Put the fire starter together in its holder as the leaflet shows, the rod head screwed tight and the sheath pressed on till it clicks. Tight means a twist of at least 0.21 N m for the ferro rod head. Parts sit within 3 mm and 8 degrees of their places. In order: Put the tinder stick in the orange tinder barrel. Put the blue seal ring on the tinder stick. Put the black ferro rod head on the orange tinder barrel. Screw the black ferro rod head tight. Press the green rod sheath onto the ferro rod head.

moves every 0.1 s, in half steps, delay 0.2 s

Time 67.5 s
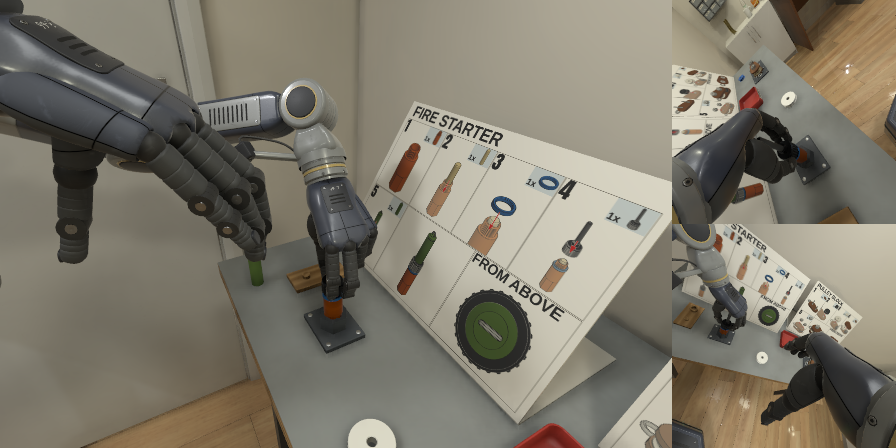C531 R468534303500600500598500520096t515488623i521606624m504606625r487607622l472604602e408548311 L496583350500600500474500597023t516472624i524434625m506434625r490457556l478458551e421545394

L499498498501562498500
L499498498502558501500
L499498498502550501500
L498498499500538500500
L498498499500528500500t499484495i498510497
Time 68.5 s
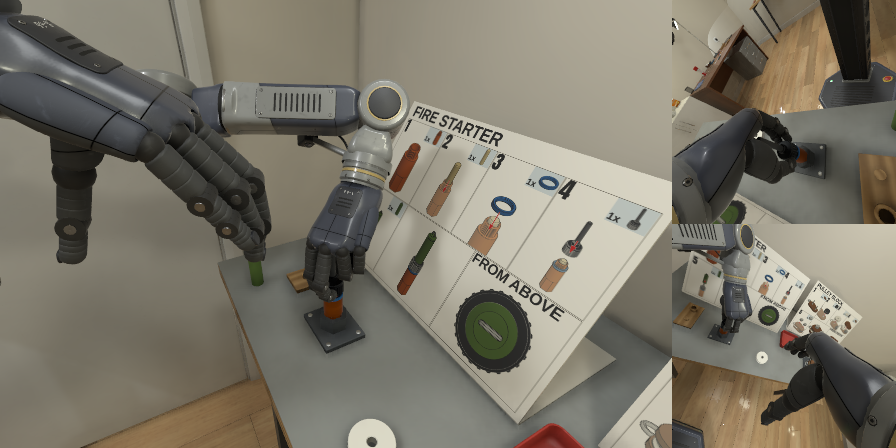C531 R468534303500600500598500520096t515488623i521606624m504606625r487607622l472604602e408548311 L496583350501600500548500588023t515472624i524434625m506434625r490457556l478458551e437532379

Lt500501500i500499500m500499500
Lt500502500i500498500m500498500
Lt500503500i499497500m500497500
Lt500504500i500496500m500496500
Lt500505500i499495500m500496500r500500503l500501504
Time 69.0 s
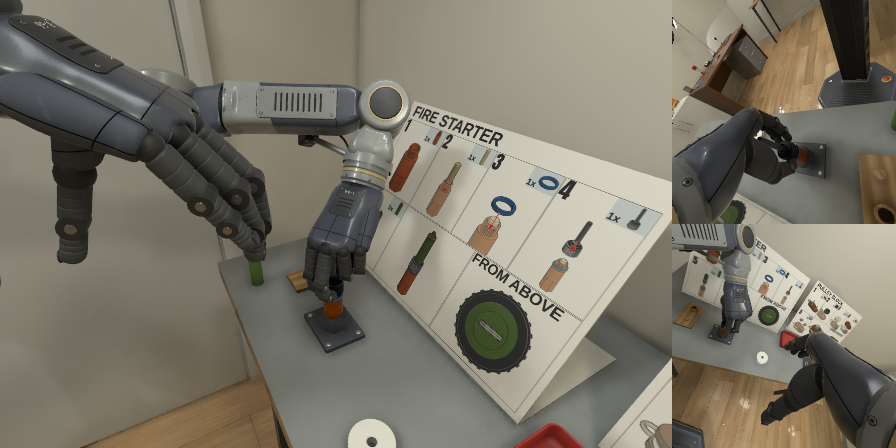C531 R468534303500600500598500520096t515488623i521606624m504606625r487607622l472604602e408548311 L496583350500600500548500588028t516474624i524431626m506431625r490457556l478458551e438531379

Lt499504500i500497500r500501504l500501503
Lr500502507l501502505
Lr500501504l500500503
L496498499r500499503l500500503
Lr500500502l500500502
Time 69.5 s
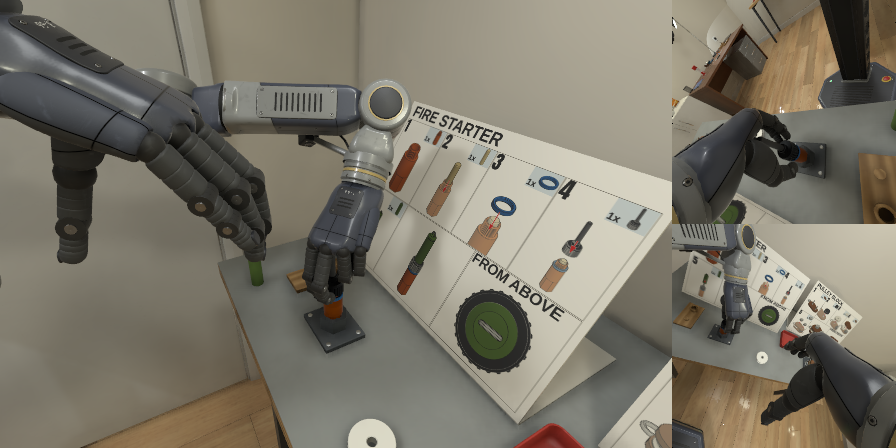C531 R468534303500600500598500520096t515488623i521606624m504606625r487607622l472604602e408548311 L497583350500600500548500588037t515479624i524427626m506427625r490459562l478460556e438531379

Lr500500502
Ll501500501
Lr500500502l501500501
L499498498500498500500r500501501
L499498498500490500500r500501501l500501501
L496498499500478500500e484512525
L496498501500464500500
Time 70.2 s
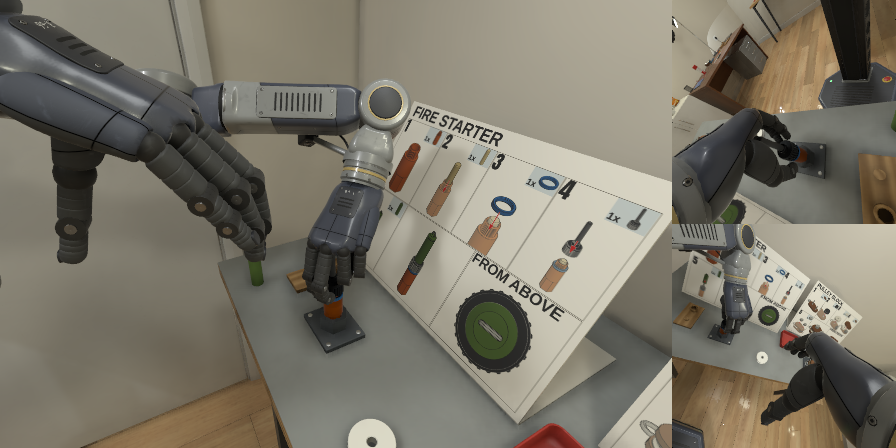C531 R468534303500600500598500520096t515488623i521606624m504606625r487607622l472604602e408548311 L497583350500600500545500589037t515479624i524427626m506427625r490460566l479461559e437532379

L496500499500454500500
L496500499500440500500e452538548
L496498499500430500500
L496498499500426500500
L497498497500426500500
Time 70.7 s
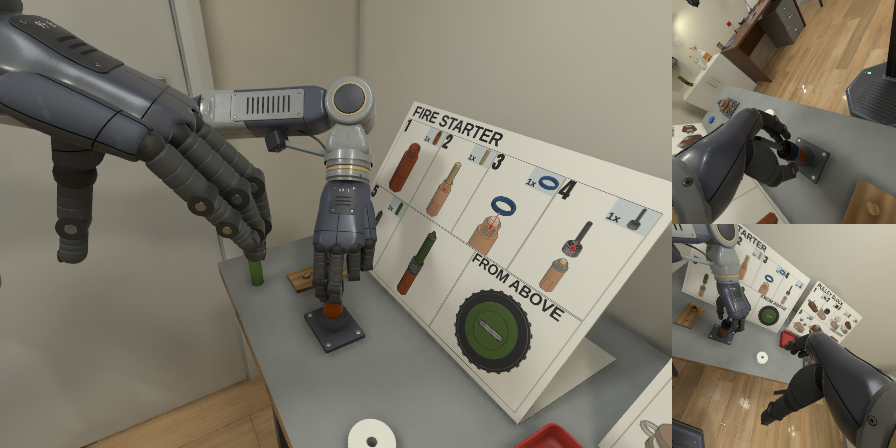C531 R468534303500600500598500520096t515488623i521606624m504606625r487607622l472604602e408548311 L496583350500600501497499600037t515479624i524427626m506427625r490460566l478461559e425541392

L497498497500426500500e446536528
L497498497501424498500
L499498496500424500500
L499498496498426499500
L499498498500426500500
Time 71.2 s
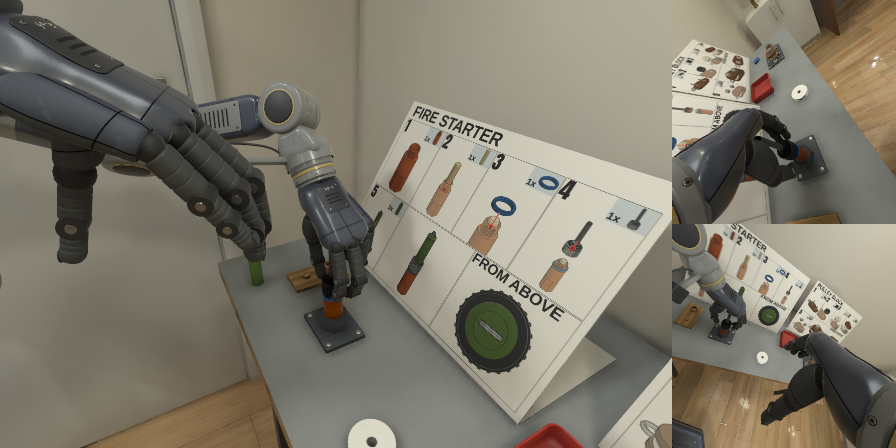C531 R468534303500600500598500520096t515488623i521606624m504606625r487607622l472604602e408548311 L496583350499600501432499573037t515479624i524427626m506427625r490460566l478461559e411552399

L497500497500424500500
L497500495500424500500e500514485
L499498496500426500500
L499498498502426501500
L499498498502424501500
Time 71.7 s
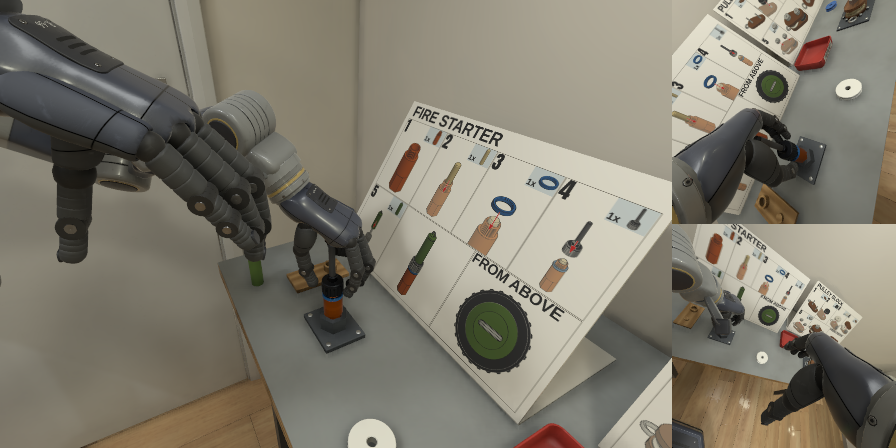C531 R468534303500600500598500520096t515488623i521606624m504606625r487607622l472604602e408548311 L496583350500600499401500511037t515479624i524427626m506427625r490460566l478461559e409557396

L499498498500424500500
L499500498500426500500e543494461
L499500498502436501500
L501498498501446502500
L499500498501460502500
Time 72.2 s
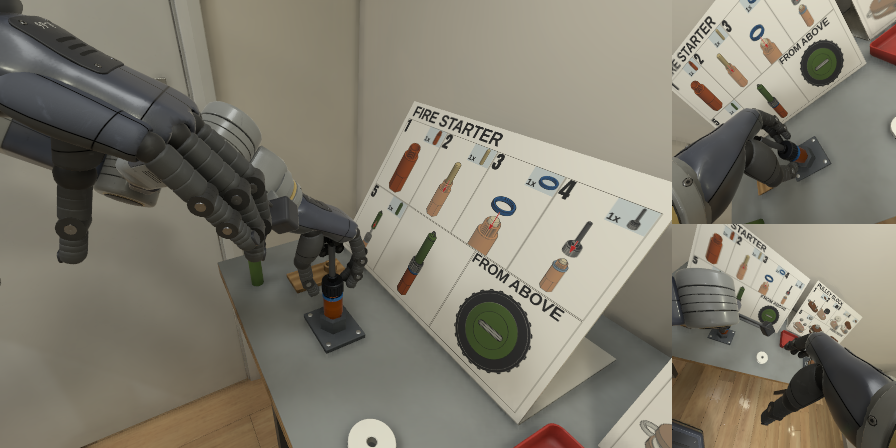C531 R468534303500600500598500520096t515488623i521606624m504606625r487607622l472604602e408548311 L496583350501600499416500445037t515479624i524427626m506427625r490460566l478461559e418558385

L499500498502472501500
L499498498500486500500
L498498499500496500500
hold
hold
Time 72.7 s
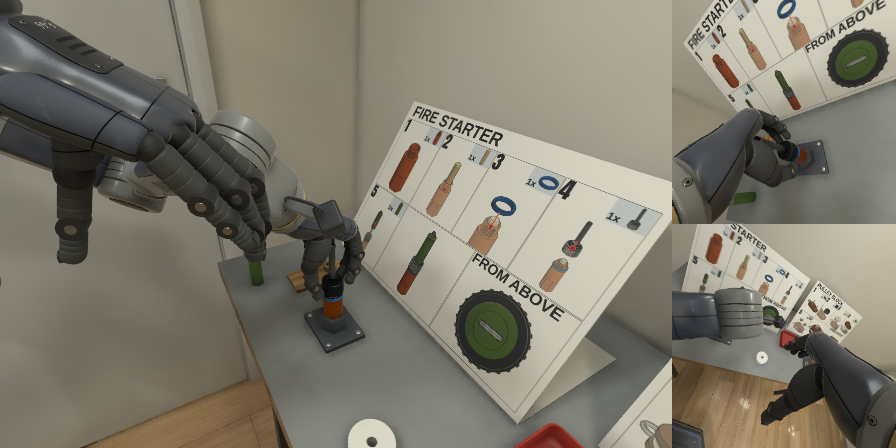C531 R468534303500600500598500520096t515488623i521606624m504606625r487607622l472604602e408548311 L496583350500600500431500427037t515479624i524427626m506427625r490460566l478461559e422557380

hold
L499498498
Lt500496500i500506500m500505500
hold
Lt500496500i500506500m500505500
Lt500496500i500506500m500505500
Li500501499m500501500
Lt500499500m500499500
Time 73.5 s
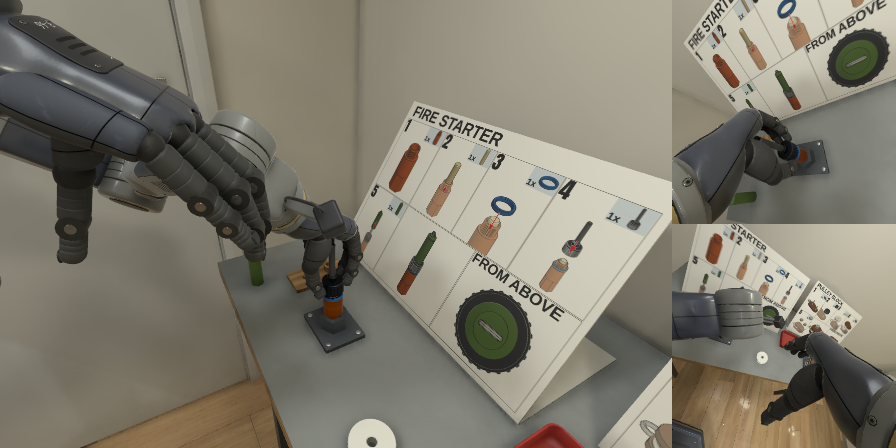C531 R468534303500600500598500520096t515488623i521606624m504606625r487607622l472604602e408548311 L496583350500600500431500428028t515475624i524433626m506432625r490460566l478461559e422557380

Lt500495499i499505499m500503499
Lt501489497i499509498m500507497r500500497l501499498
Lt501484496i498512498m500510497
Lr500500497l501499497
Lr500500497
Lr500500497l500500498
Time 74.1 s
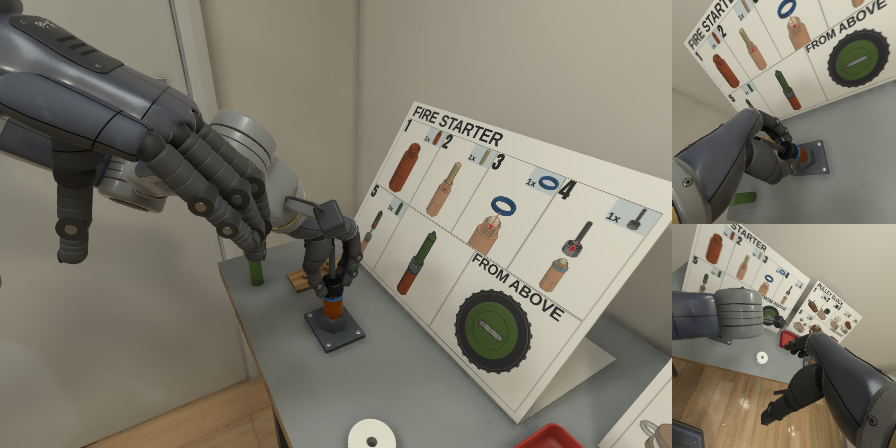C531 R468534303500600500598500520096t515488623i521606624m504606625r487607622l472604602e408548311 L496583350500600500431500428024t515473624i524435626m506434625r490460563l479460557e422557380

Lr500500497l500500498
Lr500500497l500500498
hold
L497498497500504500500r500499497l500499498
L497498497500514500500
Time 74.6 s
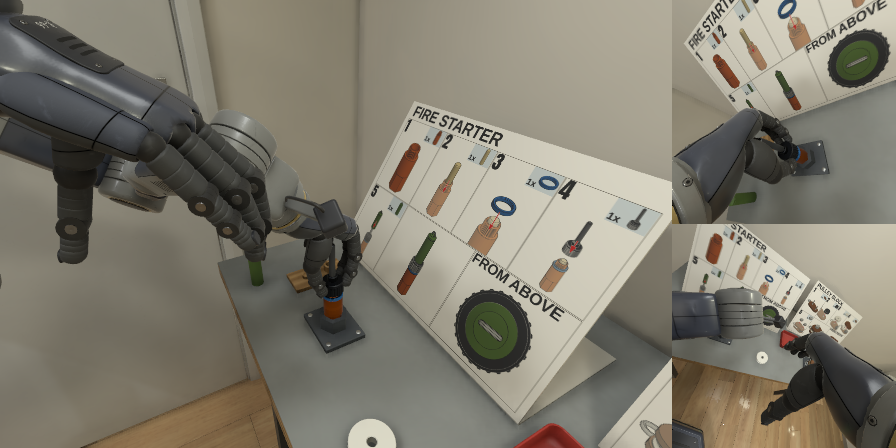C531 R468534303500600500598500520096t515488623i521606624m504606625r487607622l472604602e408548311 L496583350500600500431500427024t515473624i524435626m507434625r490460559l479460554e422557380

L497500497500524500500
L496500499500534500500r499499499l500499499e482500526
L496500499500546500500
L496500499500556500500
L496500499500562500500r500498499l500500499
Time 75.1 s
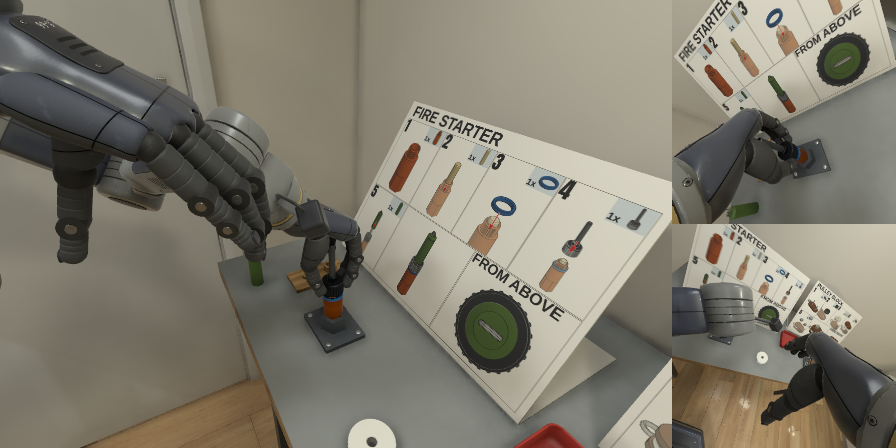C531 R468534303500600500598500520096t515488623i521606624m504606625r487607622l472604602e408548311 L496583350500600500417500444024t515473624i524435626m507434625r490459557l478458552e418558386

L496500499500564500500
L496500499500564500500e473494536
L496500499500562500500
L496500499500562500500
L496500499500564500500
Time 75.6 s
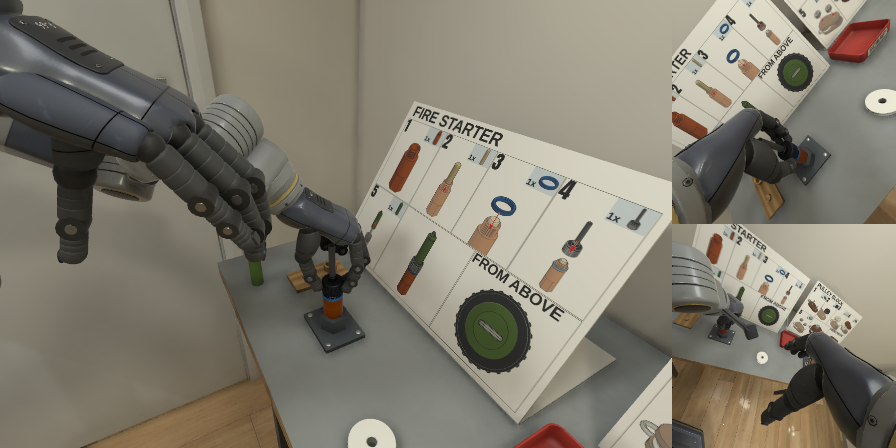C531 R468535303500600500598500520096t515488623i521606624m504606625r487607622l472604602e408548311 L496583350500600500400500499024t515473624i524435626m507434625r490457556l478458551e410557395

L496500499500564500500
L498500501499562502500
L498500501499562502500
L498500499500564500500e519474506
L498500501500564500500
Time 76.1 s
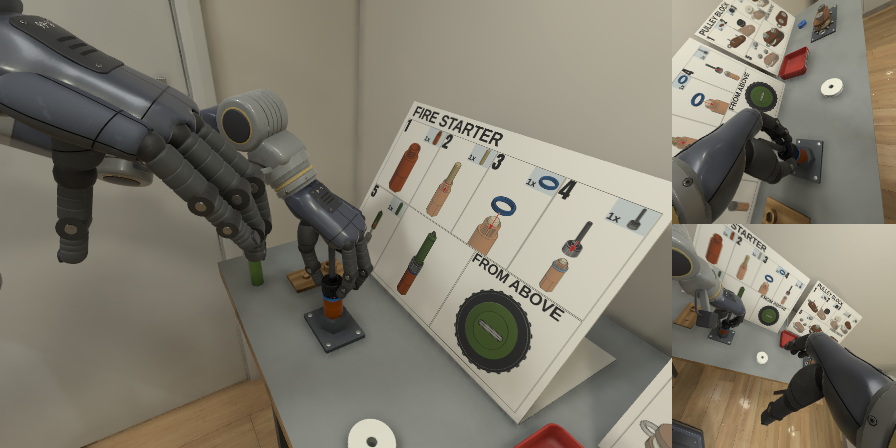C531 R468534303500600500598500520096t515488623i521606624m504606625r487607622l472604602e408548311 L496583350499600500417499555024t515473624i524435626m507434625r490457556l478458551e410553399

L498500501500564500500
L498500501500564500500
L498500501500562500500
L498500499500562500500
L500500500500564500500
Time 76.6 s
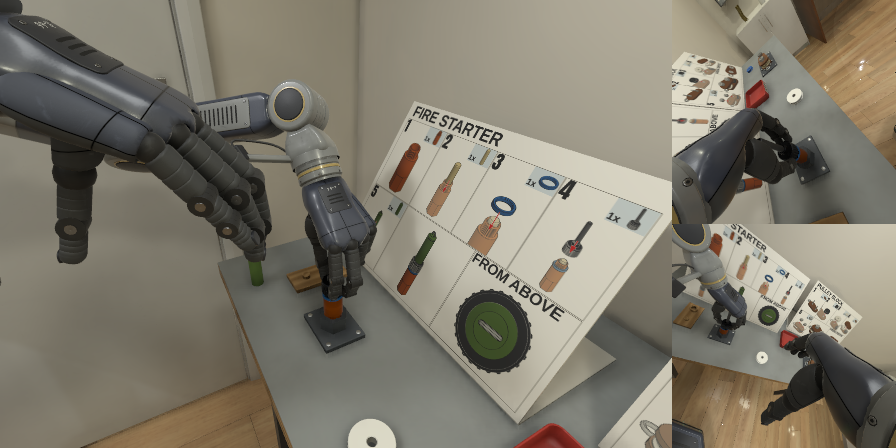C531 R468534303500600500598500520096t515488623i521606624m504606625r487607622l472604602e408548311 L496583350500600500463500593024t515473624i524435626m507434625r490457556l478458551e419546396

L500500500502564501500
L498500499502562501500t500486496i499509497m499507497e552454459
L498500499500556500500t500485496m499508497
L500500500500548500500
L499500498500538500500t501486497m500507498
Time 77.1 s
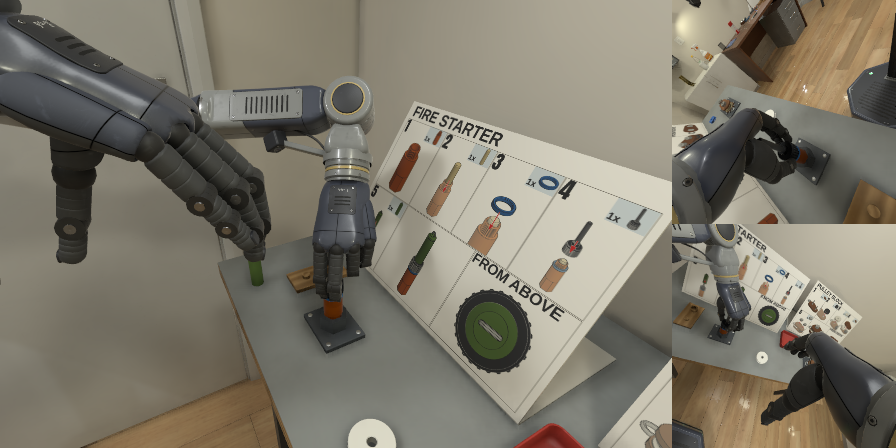C531 R468534303500600500598500520096t515488623i521606624m504606625r487607622l472604602e408548311 L496583350500600500521500598024t515473624i524435626m506434625r490457556l478458551e432536386

L499500498502528499500t501485495m500508497
L499500498502518499500
L498500499500508500500m500507497
hold
hold
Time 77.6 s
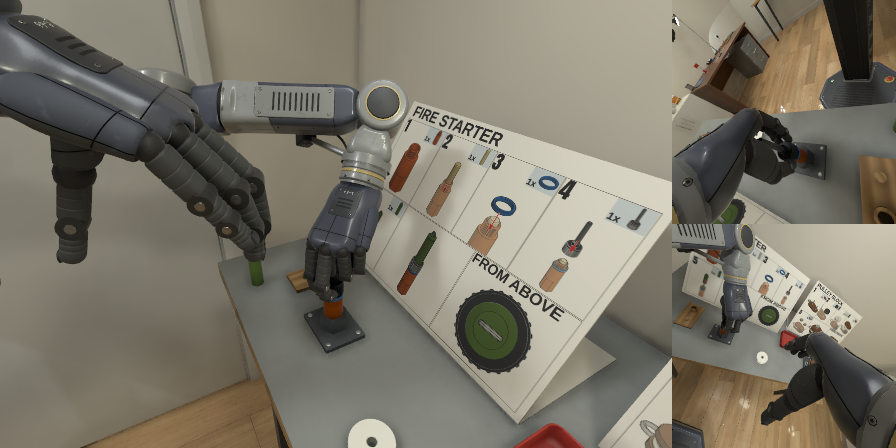C531 R468534303500600500598500520096t515488623i521606624m504606625r487607622l472604602e408548311 L496583350500600500548500588024t515473624i524435626m506434625r490457556l478458551e437531379

Lt500488497i499507498m500506498
Lt500496499i500502499m500502499
Lt500501500i500499500m500499500
Lt500502500i500498500m500498500
Lt500503500i500497500m500497500
L499498498t500504500i500496500m500496500
Lt500504500i499494500m500496500r500502504l501502504
Li499496500r500501503l500501503
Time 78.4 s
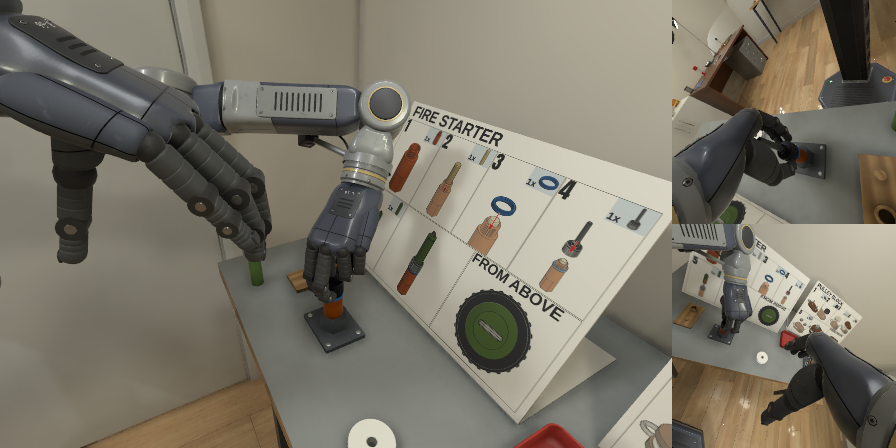C531 R468534303500600500598500520096t515488623i521606624m504606625r487607622l472604602e408548311 L496583350500600500548500588031t515477624i525431626m506430625r490457556l478458551e438531379

Lt500501501r500502507l501502506
Lr500501504l500501503
Lr500500504l500500503
Lr500500502l500500502
Lr500500502
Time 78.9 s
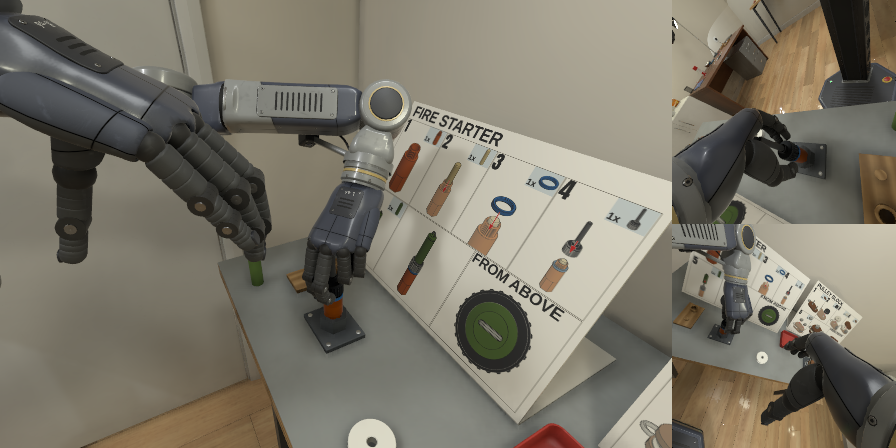C531 R468534303500600500598500520096t515488623i521606624m504606625r487607622l472604602e408548311 L496583350500600500548500588037t515479625i524427626m506428625r490459564l478460557e438531379

L496498499500498500500r500500502l501500502
L496498499500490500500r500500502
L498500499500478500500r500501501l501500501
L498500499500464500500
L498498499501454498500e464528546
L496498499501440498500
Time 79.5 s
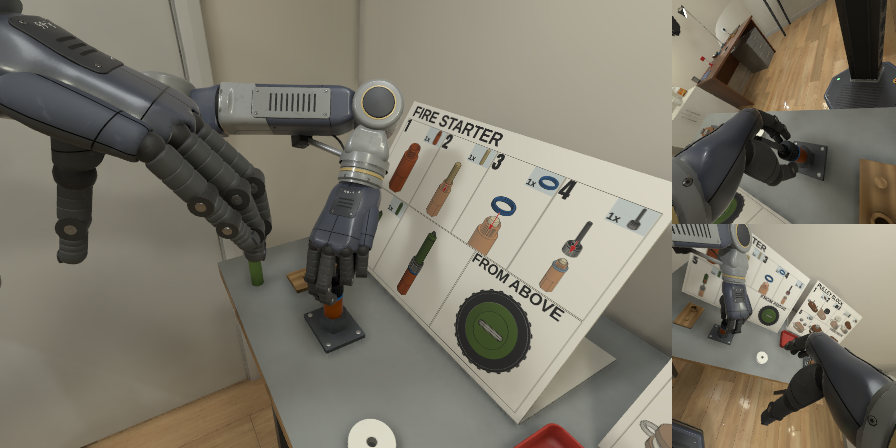C531 R468534303500600500598500520096t515488623i521606624m504606625r487607622l472604602e408548311 L497583350500600500533500595037t515479625i524427626m506428625r490460566l479461559e434534384

L496498499500430500500
L496498499500426500500e443540544
L497498497500426500500
L497498497500426500500
L499498498500424500500
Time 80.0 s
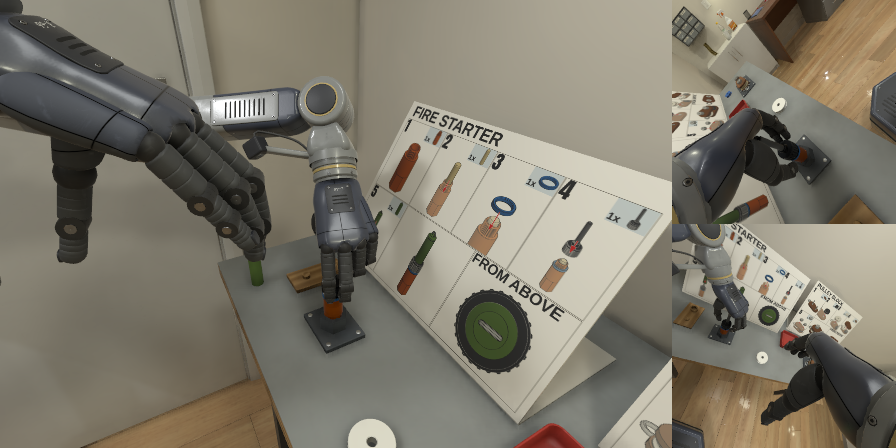C531 R468534304500600500598500520096t515488623i521606624m504606625r487607622l472604602e408548311 L496583350500600501469499595037t515479625i524427626m506428625r490460566l479461560e419545397

L499498498498424499500
L497498497498426499500e468520509
L497500497500426500500
L499500496500426500500
L499498496500424500500
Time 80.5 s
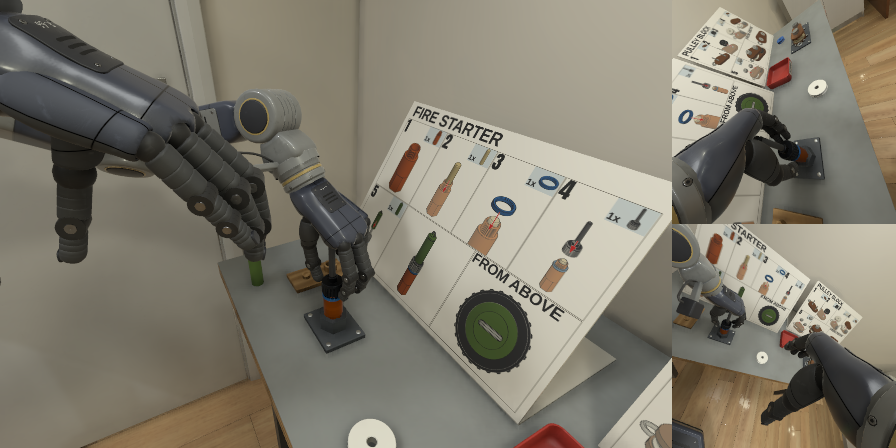C531 R468534303500600500598500520096t515488623i521606624m504606625r487607622l472604602e408548311 L496583350500600500414500551037t515479625i524427626m506428625r490460566l479461560e409552400

L497498495500424500500
L497498495500424500500e525508472
L499500498501424502500
L501500498501426502500
L499500498502426501500
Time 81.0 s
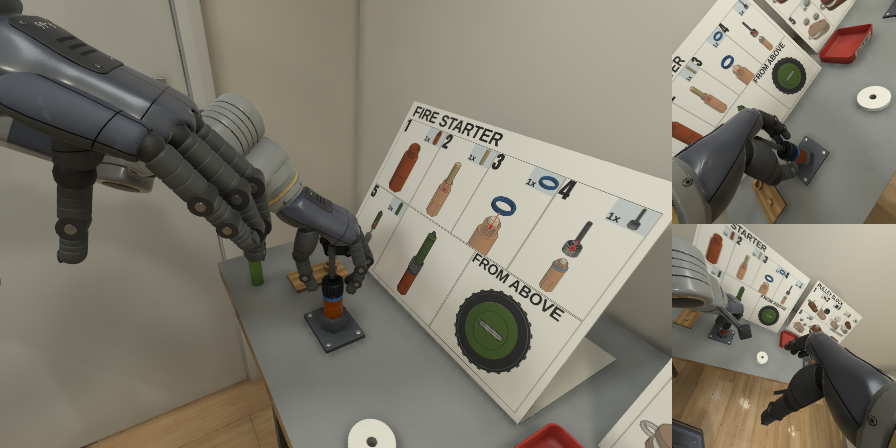C531 R468534303500600500598500520096t515488623i521606624m504606625r487607622l472604602e408548311 L496583350500600499402500482037t515479625i524427626m506428625r490460566l479461560e412556393

L499498498502434501500
L499498498502446501500e537490465
L499500498502460501500
L498500499500472500500
L496498499500486500500
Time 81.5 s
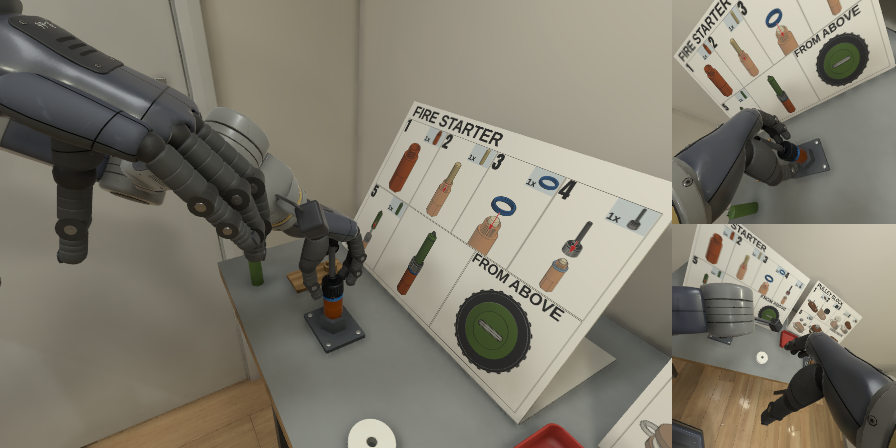C531 R468534303500600500598500520096t515488623i521606624m504606625r487607622l472604602e408548311 L496583349500600500427500432037t515479625i524427626m506428625r490460566l479461560e422556383

L499498498
hold
hold
Lt500495500i500505500m500504500
Lt500494500
Li500506500m500504500
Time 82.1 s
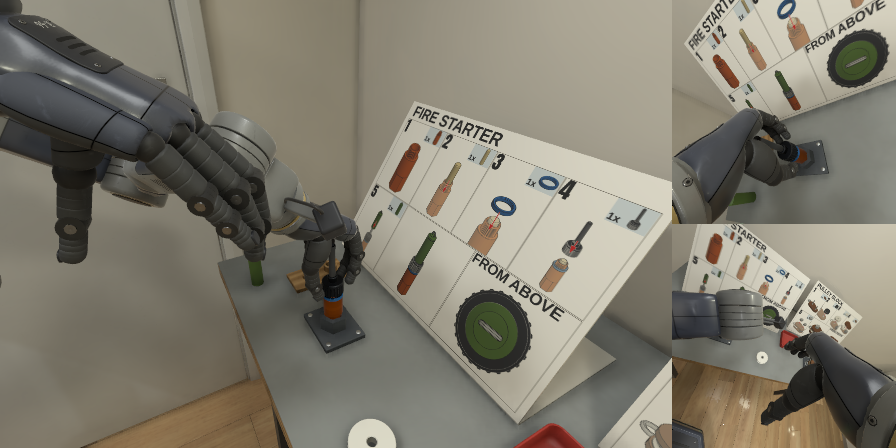C531 R468534303500600500598500520096t515488623i521606624m504606625r487607622l472604602e408548311 L496583349500600500431500428037t515479625i524427626m506428625r490460566l479461560e423555381

Lt500495500i500506500m500505500
Lt500495500i500506500
Lt500497499i500502499m500501499
Lt501490497i499504498m500503498r500500499l500500499
Lt501484495i499507497m500506497r500500497l500500497
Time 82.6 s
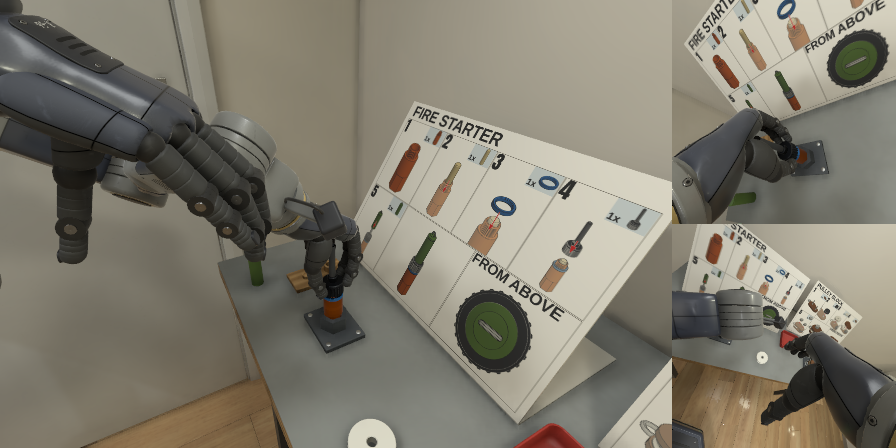C531 R468534303500600500598500520096t515488623i521606624m504606625r487607622l472604602e408548311 L496583349500600500431500428025t515473625i524434626m506433625r490460566l479461559e423555381

Lt501483495i499509498m500507498
Lm500508498r500500497l501500497
Lr500500497
Ll501499498
Lr500500497l500500498
hold
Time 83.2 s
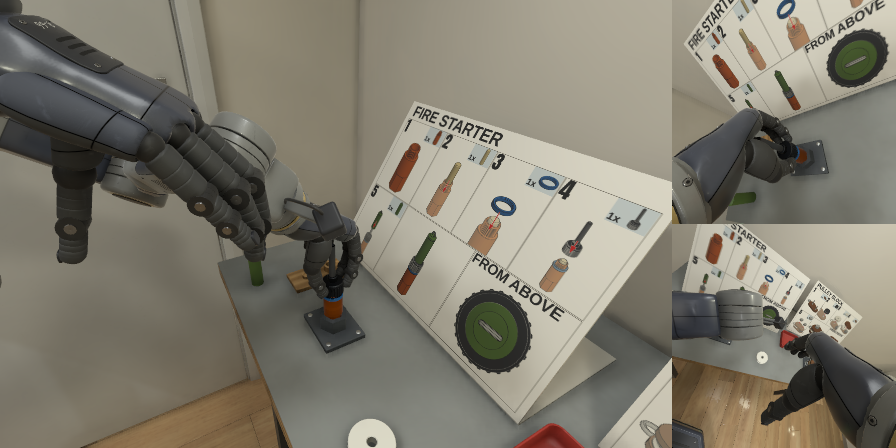C531 R468534303500600500598500520096t515488623i521606624m504606625r487607622l472604602e408548311 L496583349500600500431500428023t515472624i524434625m506433625r490460561l479460555e423555381

L498498499500508500500t502483495r500499497l500500498
L498498499500518500500
L498498499500530500500
L498498499500540500500r500499499l500499499
L498498499500550500500e473498536
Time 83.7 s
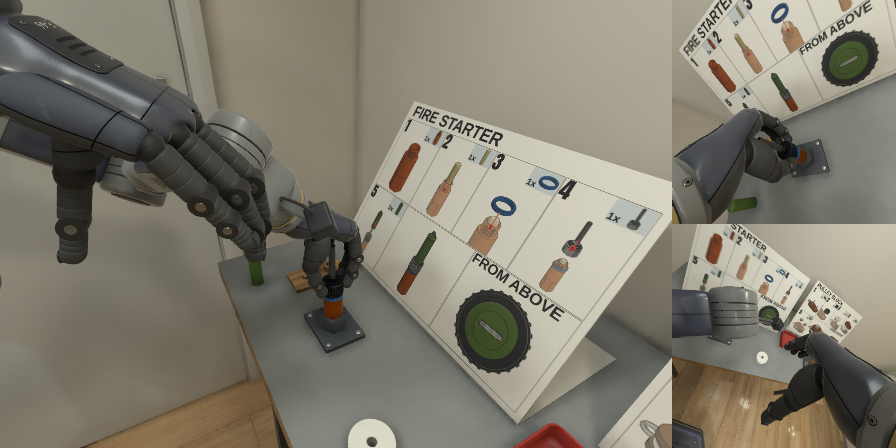C531 R468534303500600500598500520096t515488623i521606624m504606625r487607622l472604602e408548311 L496583350500600500422500437023t516472624i524434626m506434625r490459558l479460553e420556384

L498498499500558500500
L498498499500562500500t500483495r499499499l500499499
L498498499500562500500
L500498500500562500500e473492534
L500498500498562499500
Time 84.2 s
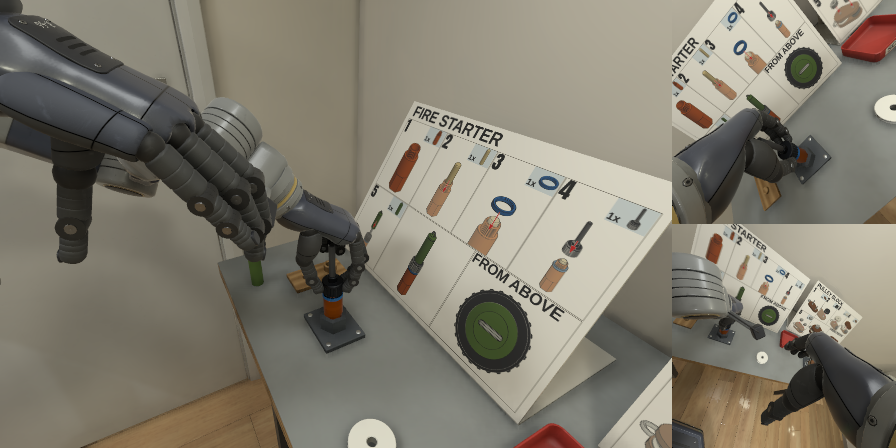C531 R468534303500600500598500520096t515488623i521606624m504606625r487607622l472604602e408548311 L496583350500600500401500487023t516472624i524434626m506434625r490458556l478458551e412556394

L498498499498562499500
L498498499500562500500
L500498500500562500500
L500498500500562500500
L500498500500562500500
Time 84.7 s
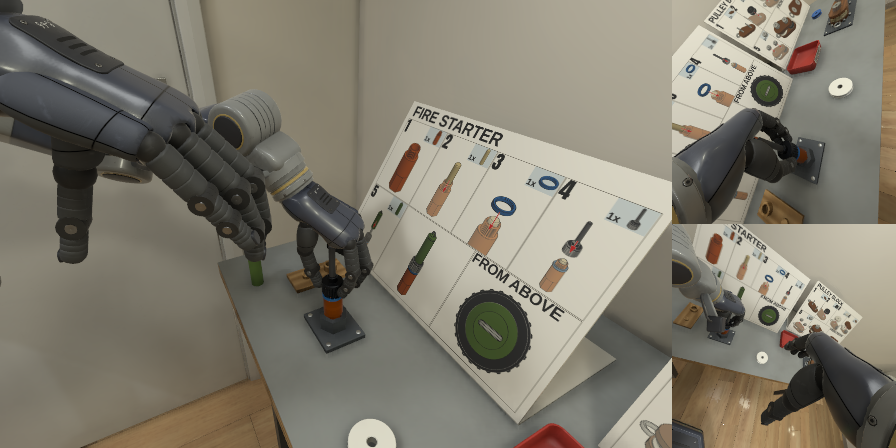C531 R468534303500600500598500520096t515488623i521606624m504606625r487607622l472604602e408548311 L496583350500600500411500545023t516472624i524434626m506434625r490458556l478458551e408553400

L500500500500564500500
L500500500500564500500e533472495
L498500499499562502500
L500500500499562502500
L501500498500562500500t498484495i498509497r500499499
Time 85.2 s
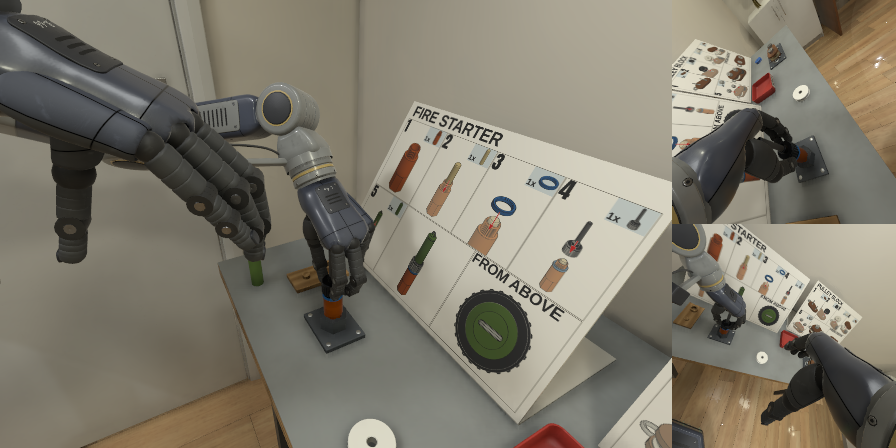C531 R468534303500600500598500520096t515488623i521606624m504606625r487607622l472604602e408548311 L496583350500600500452500588023t517472624i524434626m506434625r490458556l478458551e415547399

L499500498502562501500
L499500498502564501500
L501498498502564501500
L501498498502562501500
L499498498502554501500
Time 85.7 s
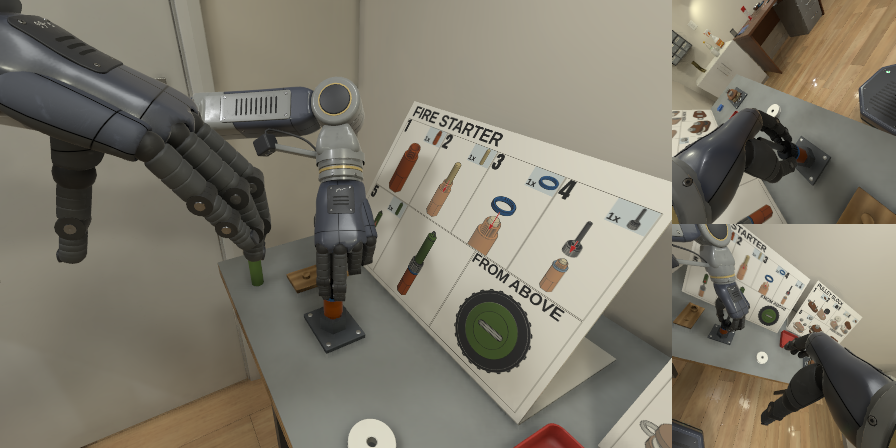C531 R468534303500600500598500520096t515488623i521606624m504606625r487607622l472604602e408548311 L496583350500600500510500600023t516472624i524434625m506434625r490457556l478458551e428538390

L499498498500544500500
L499498498501534502500
L499498496502524501500
L499498496502512501500
L499498498502504501500
